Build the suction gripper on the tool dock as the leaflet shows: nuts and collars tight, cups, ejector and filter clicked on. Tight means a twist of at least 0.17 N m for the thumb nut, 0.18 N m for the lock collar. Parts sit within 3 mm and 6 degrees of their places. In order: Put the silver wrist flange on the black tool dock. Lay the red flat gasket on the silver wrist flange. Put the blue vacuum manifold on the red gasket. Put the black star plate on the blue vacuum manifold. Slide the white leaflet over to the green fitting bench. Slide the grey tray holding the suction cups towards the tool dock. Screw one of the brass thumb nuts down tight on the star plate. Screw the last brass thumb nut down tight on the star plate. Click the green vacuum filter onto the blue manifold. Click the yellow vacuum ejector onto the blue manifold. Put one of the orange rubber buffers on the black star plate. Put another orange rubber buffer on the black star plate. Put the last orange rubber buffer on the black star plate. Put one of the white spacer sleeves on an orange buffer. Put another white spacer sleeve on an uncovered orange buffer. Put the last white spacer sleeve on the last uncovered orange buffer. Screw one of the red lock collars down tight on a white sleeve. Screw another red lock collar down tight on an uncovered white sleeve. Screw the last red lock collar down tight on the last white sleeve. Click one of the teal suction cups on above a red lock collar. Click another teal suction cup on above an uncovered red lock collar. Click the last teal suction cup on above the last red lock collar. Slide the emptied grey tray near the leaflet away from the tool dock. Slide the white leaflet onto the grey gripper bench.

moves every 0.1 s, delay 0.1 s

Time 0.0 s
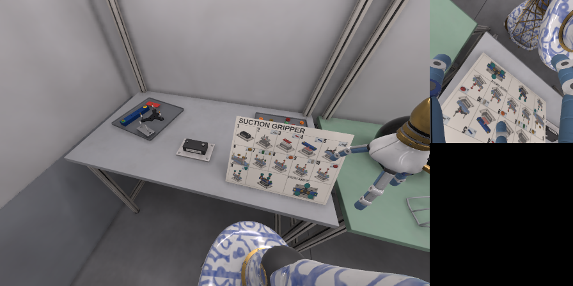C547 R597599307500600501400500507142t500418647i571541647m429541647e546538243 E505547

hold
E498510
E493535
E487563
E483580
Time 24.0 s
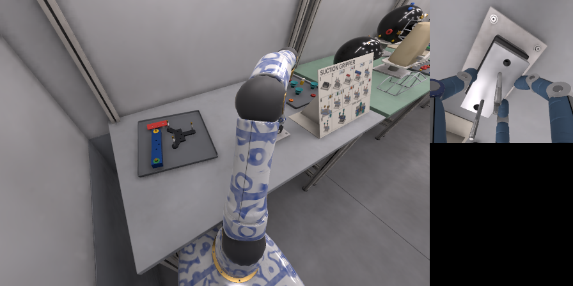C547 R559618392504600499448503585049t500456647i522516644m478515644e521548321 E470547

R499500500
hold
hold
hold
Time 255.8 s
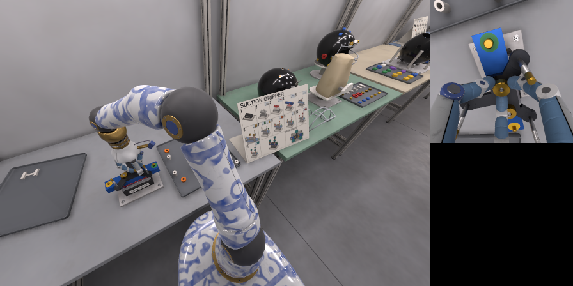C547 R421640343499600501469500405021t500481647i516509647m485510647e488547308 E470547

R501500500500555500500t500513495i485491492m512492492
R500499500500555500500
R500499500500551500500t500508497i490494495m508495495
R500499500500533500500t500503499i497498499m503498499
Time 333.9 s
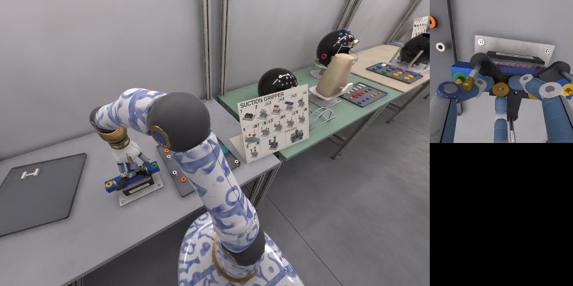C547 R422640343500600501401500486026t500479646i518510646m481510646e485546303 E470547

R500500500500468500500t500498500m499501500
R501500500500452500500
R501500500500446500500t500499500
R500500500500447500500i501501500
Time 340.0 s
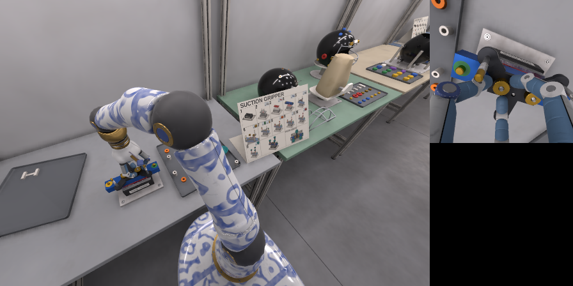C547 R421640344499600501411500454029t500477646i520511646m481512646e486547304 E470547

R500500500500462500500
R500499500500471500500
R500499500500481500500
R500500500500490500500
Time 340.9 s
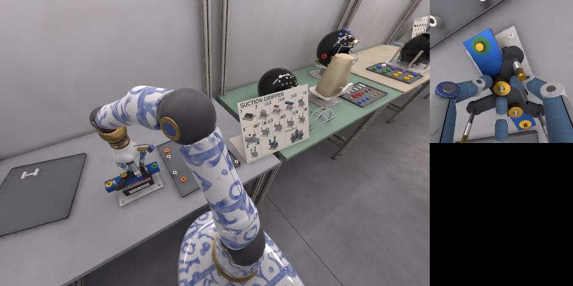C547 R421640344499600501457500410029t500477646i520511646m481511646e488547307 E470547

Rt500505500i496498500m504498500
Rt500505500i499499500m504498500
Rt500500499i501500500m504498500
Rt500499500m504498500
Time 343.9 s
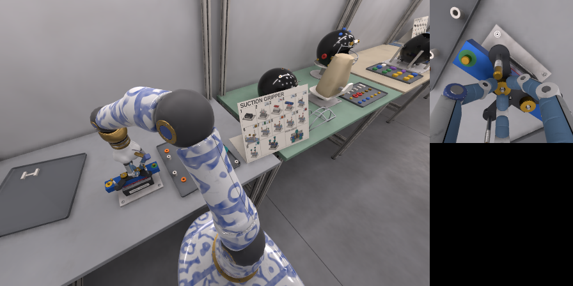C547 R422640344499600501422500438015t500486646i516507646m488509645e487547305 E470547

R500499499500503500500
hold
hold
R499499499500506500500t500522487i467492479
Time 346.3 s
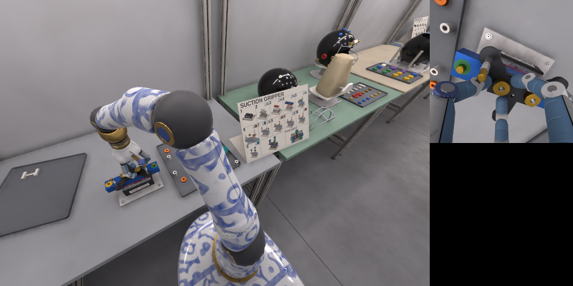C547 R422640343499600501409500458031t500476646i521512646m481512646e486547304 E470547

R500477500500498500500m498500500
R503468502500496500500
R505465506500493500500
R511476513500488499500
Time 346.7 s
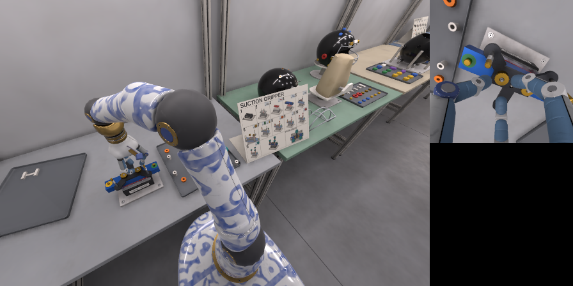C547 R422629344499600502411500454032t500476646i521512646m479512647e490545302 E470547

R516489519500484499500
R519496523500483500500
R521498525500483500500
R522500525500482500500
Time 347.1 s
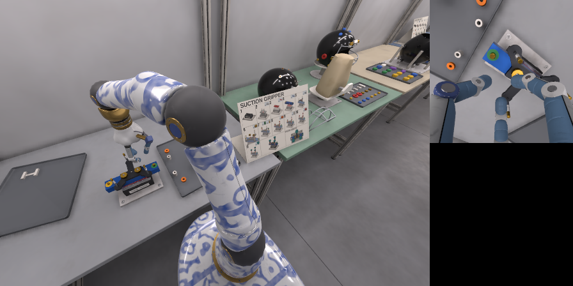C547 R428625351499600501422500437032t500476646i521512646m479512647e492544304 E470547

R523501525500482500500
R524501526500483500500e504501506
R524501528500483499500
R524502529501483499500
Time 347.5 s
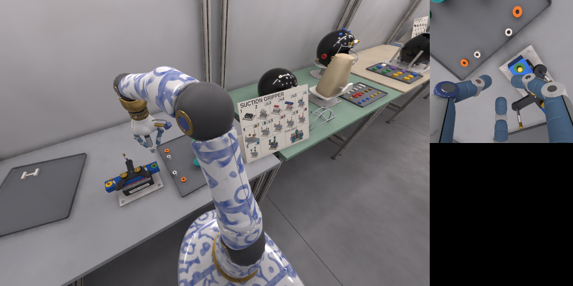C547 R438625363498600500442499419032t500476646i521512646m479512647e495544307 E470547

R525504530501483500500
R526507531500484500500
R527510532500484500500
R526513531501485500500
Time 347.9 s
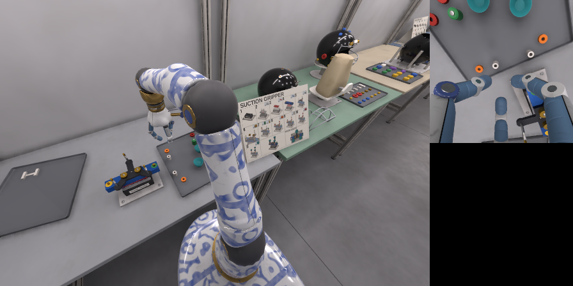C547 R450627378499600500468499405032t500476646i521512646m479512647e498547315 E470547

R525515530501486500500
R523519529500487500500
R521522529501487500500
R520525527501487500500
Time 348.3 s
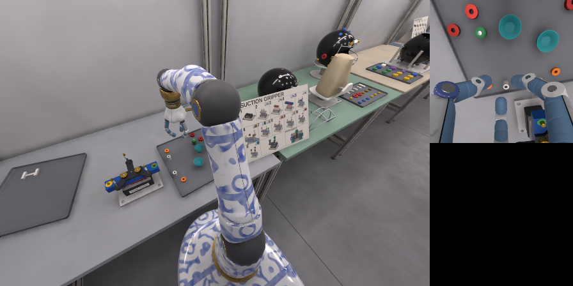C547 R460635391498600500489499401032t500476646i521512646m479512647e501552324 E470547

R519527525501487500500
R517530522501487500500
R514532518501488500500
R510527512501492500500
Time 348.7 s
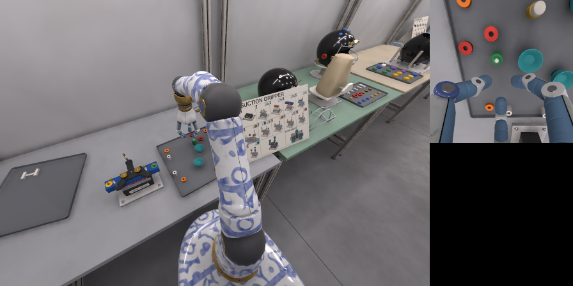C547 R467646400499600500506500400032t500476646i521512646m479512647e502557331 E470547

R506518506501495500500
R503508502
R502502501
R501500500500500500500
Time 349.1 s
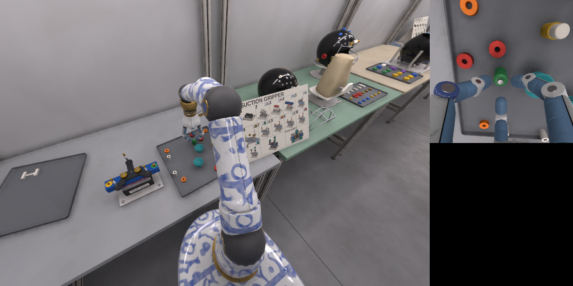C547 R470654404499600500515500401032t500476646i521512646m479512647e503560335 E470547

R500500500
hold
R499502500
R499505500
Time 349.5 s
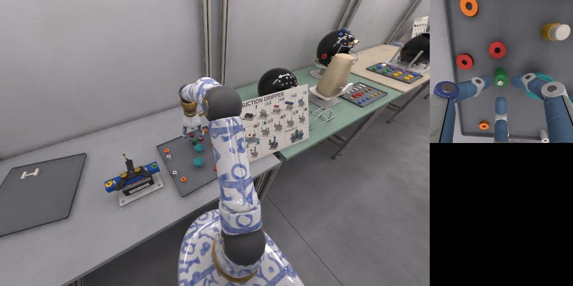C547 R471654404499600500515500401032t500476646i521512646m479512647e504561335 E470547

R499508501
R499510500
R500510500
R500510500
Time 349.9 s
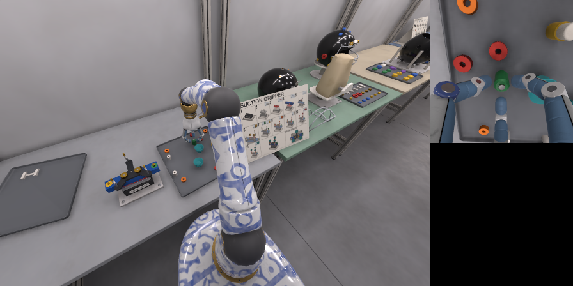C547 R470658404499600500515500401032t500476646i521512646m479512647e503562336 E470547

R500508500
R500505500
R500502500
hold
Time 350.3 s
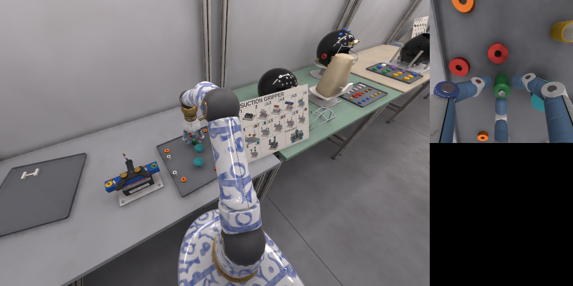C547 R470661404499600500515500401032t500476646i521512646m479512647e503563338 E470547

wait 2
Rt500504500i496498500m505498500
hold
Rt500504500i496498500
Rt500504500i496498500m505497500
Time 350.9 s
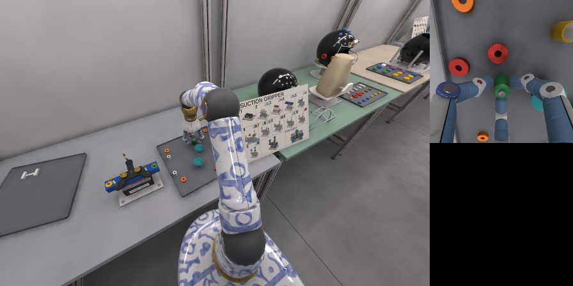C547 R470661404499600500515500401027t500479646i518511646m481511647e503563338 E470547

Rt500504500i496498500m504497500
Rt500504500i496497500m505497500
Rt500503498i496497497m505497497
Rt500507496i491494494m510494494
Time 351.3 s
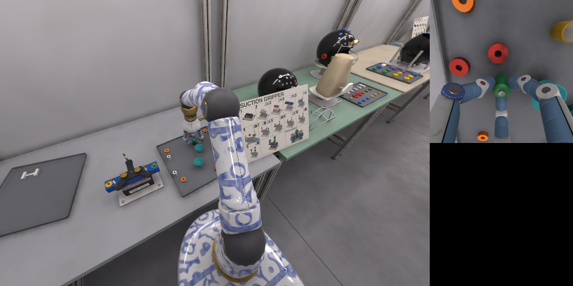C547 R470661404499600500515500401021t500482647i516509647m484509648e503563338 E470547

Rt500510494i486492492m514492491
Rt500510495i487493493
Rm512493493
R500494499
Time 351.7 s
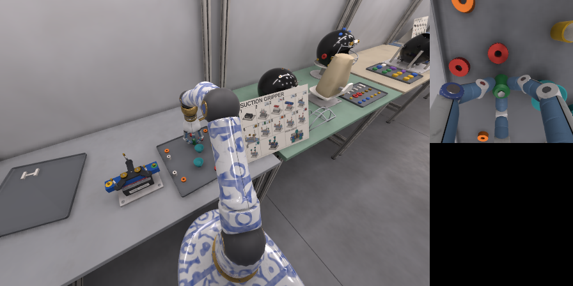C547 R470661404499600500515500401018t500482646i515508646m486509646e503563338 E470547

R500484499
R499475496
R495468491
R490466485500499500500
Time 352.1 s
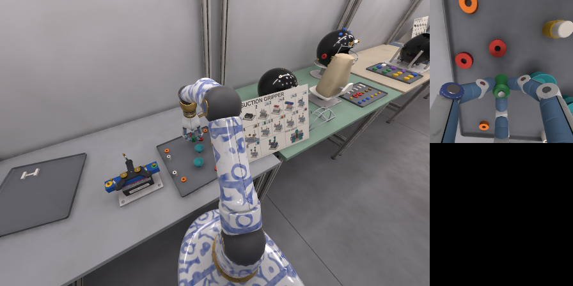C547 R469652402498600500515501401019t500482646i515508646m485509646e503559333 E470547

R487468479
R484473475499499500500
R481477471499498500500
R479481470
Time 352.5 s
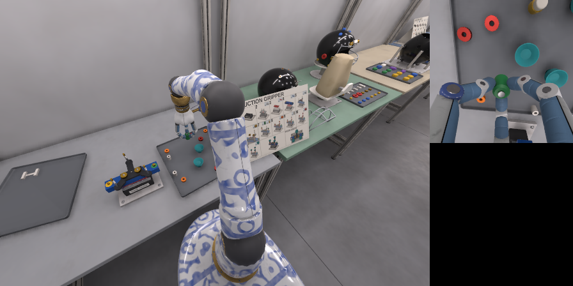C547 R462639392498600501517501402019t500482646i515508646m485509646e503552324 E470547

R479484469
R479486469499499500500
R478487468
R477489467500499500500
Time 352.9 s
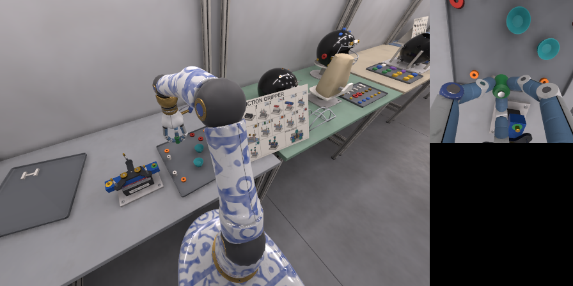C547 R454634380498600500519501402019t500482646i515508646m485509646e502548318 E470547

R477492466
R477495466499499500500
R478498467499498500500
R478500468
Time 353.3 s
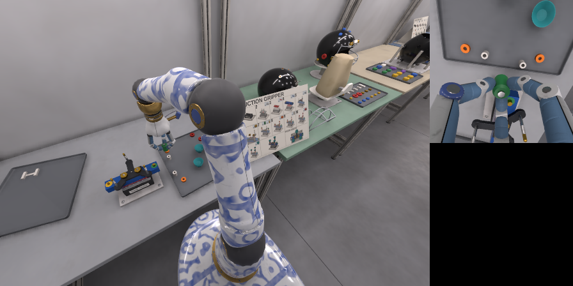C547 R444631365498600500520501402018t500482646i515508646m486509646e500544310 E470547

R477500468499499500500i487494494m512492493
R480503474499499500500
R488508483
R495508492
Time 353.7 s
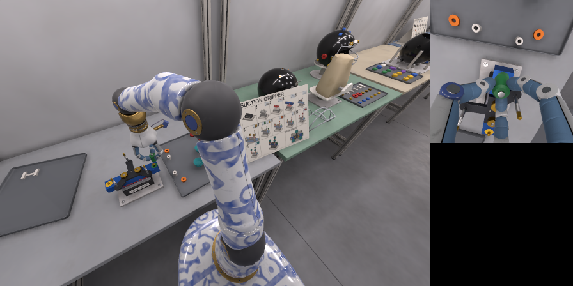C547 R435632353499600500522500402018t500482646i515509646m485508646e498543306 E470547

hold
hold
hold
R500502499
R500504499
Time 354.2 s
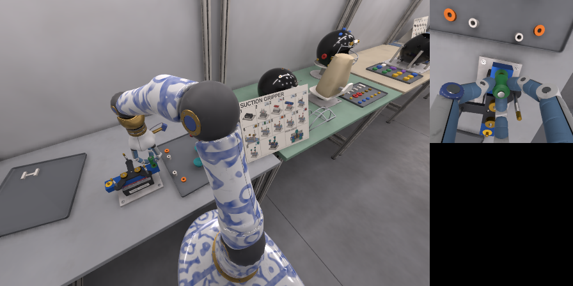C547 R434634351498600500522500402018t500482646i515509646m485508646e497544306 E470547

R500505499
R500504500
R500504500
R500504500
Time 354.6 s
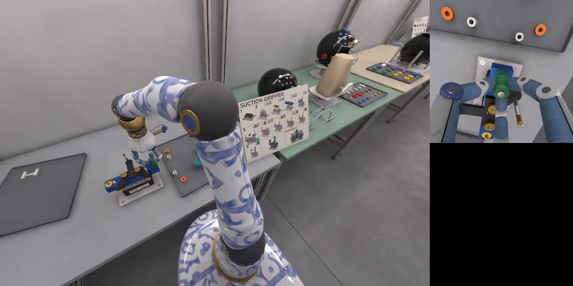C547 R434636351498600500522500402018t500482646i515509646m485508646e497544306 E470547

R499504499
R499504500
R500503500i490494495
R500503500
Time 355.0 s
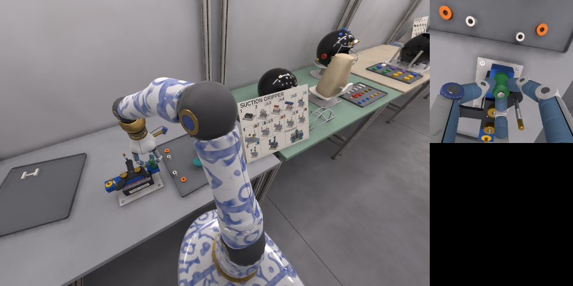C547 R434637351499600500522500402015t500484645i513508645m486507645e496544307 E470547

hold
hold
hold
R500501500
hold
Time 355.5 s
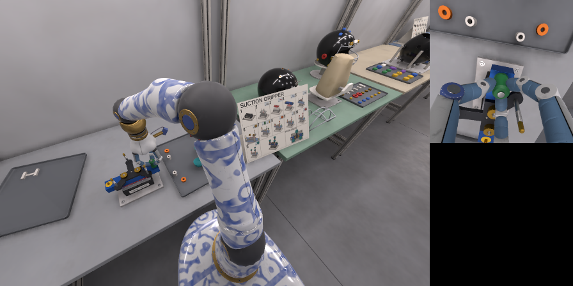C547 R434638351498600500522500402015t500484645i513508645m486507645e496544307 E470547

R500502500
R500502500
hold
hold
R500502500
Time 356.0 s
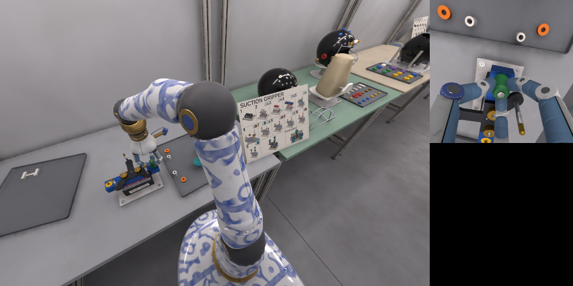C547 R434639351498600500522500402015t500484645i513508645m487507645e496544307 E470547

R500503500
R499504500
R499504500
R499504500i490493495m510493495
hold
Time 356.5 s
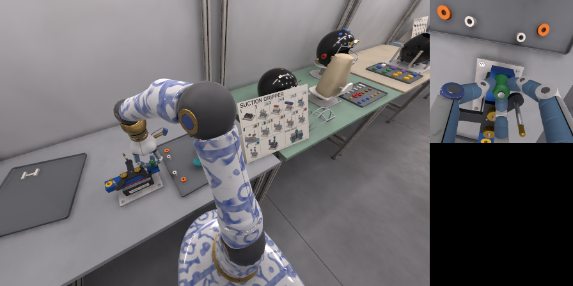C547 R434639351498600500522500402015t500484645i514508645m487508645e496544308 E470547

hold
R499505500
hold
R499506500
R499507500
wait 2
R499504500
R499502500
R499501500
R499500500
R499499500t500508497i489493494m509492495
R499499500
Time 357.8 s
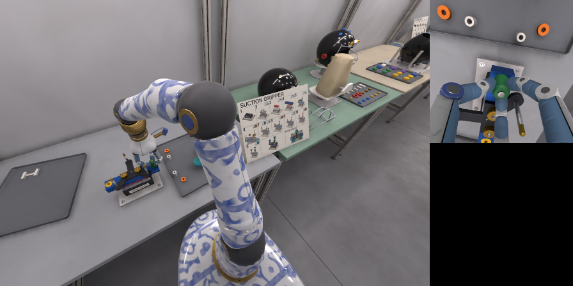C547 R434639351498600500522500402015t500484645i514508646m487508645e496544307 E470547

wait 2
R500500499
R500501499t500507497i492495495m507495496
Rt500502499i497498499m502498499
Rt500499500i501500500m500501500
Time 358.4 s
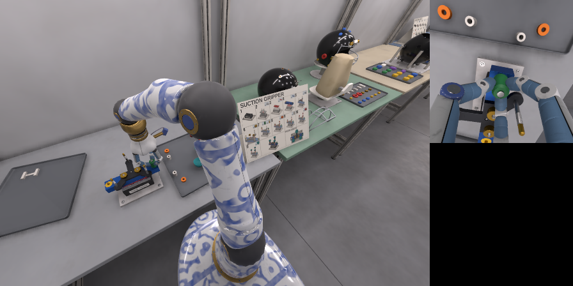C547 R434639351498600500522500402017t500482646i515507646m486507646e496544307 E470547

Rt500499500i501501500m499501500
Rt500499500i502501500m498501500
Rt500498500i502502500m498501500
Rt500496500i504503500m496502500
Ri503502500
R500500500i503502500m496502500
Rm497502500
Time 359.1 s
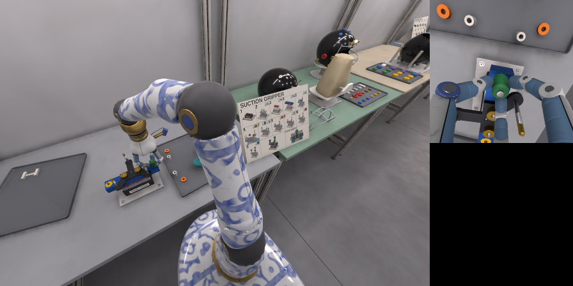C547 R434639351498600500522500402026t500478646i518510646m483509646e496544307 E470547

Ri502502501m497502501
Rt500499501
hold
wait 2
R501489500500502500500m500501500
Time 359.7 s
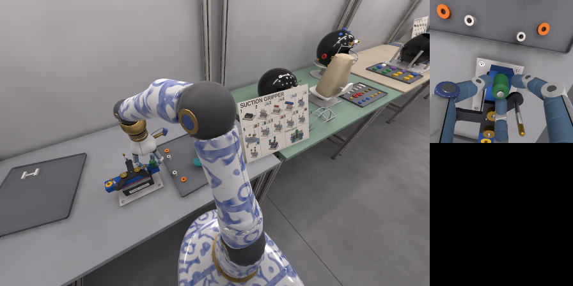C547 R434639351498600500522500402032t500476647i521512647m479511646e496544307 E470547

R503479501500505500500
R510477507500510500500
R518482515500515500500
R524490519500518500500
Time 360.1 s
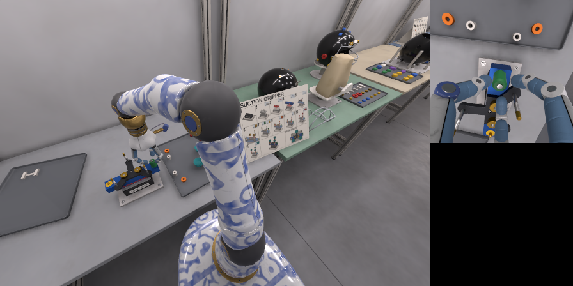C547 R437631353498600500511500401032t500476647i521512647m479512646e499543304 E470547

R526498521500518499500
R528502521500518499500
R530503522500519500500
R531504523500518500500
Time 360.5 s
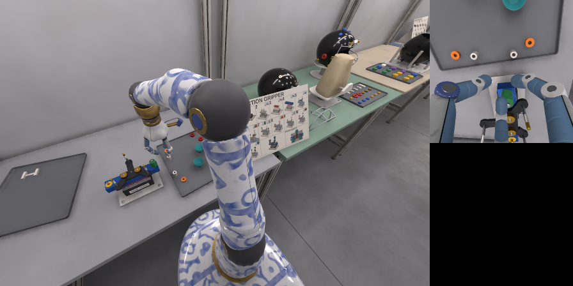C547 R447630361499600500486500401032t500476647i521512647m479512646e502542305 E470547

R531506524500518500500
R530507525500518499500
R530507524500518499500
R530507523501518500500
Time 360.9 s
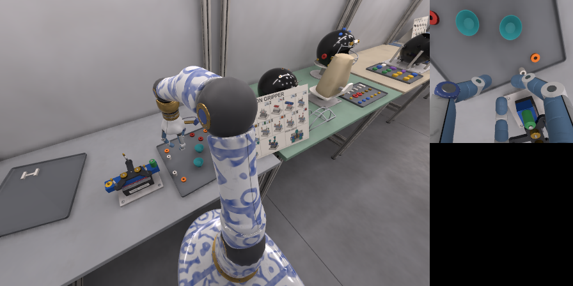C547 R463633373499600500456500410032t500476647i521512647m479512646e505543308 E470547

R530507523501518500500
R528507523500518499500
R527509524500518499500
R528510524500518500500
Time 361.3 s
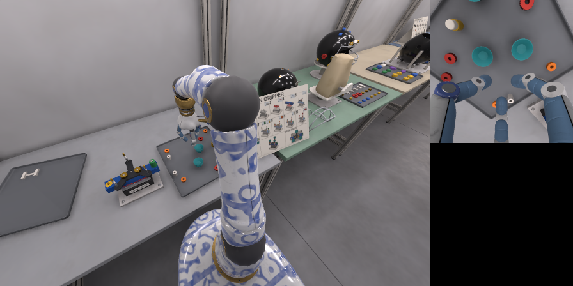C547 R474636382499600501436500423032t500476647i521512647m479512646e506544312 E470547

R528510524501518500500
R527512523501518500500
R526514522501518500500
R525518520500518500500e499510516
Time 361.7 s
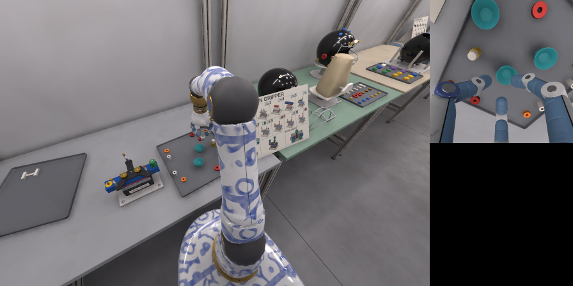C547 R488641393499600501415500447032t500476647i521512647m479512646e508549321 E470547

R522520517500516499500
R515520511501512499500
R509516505501508500500
R503508501
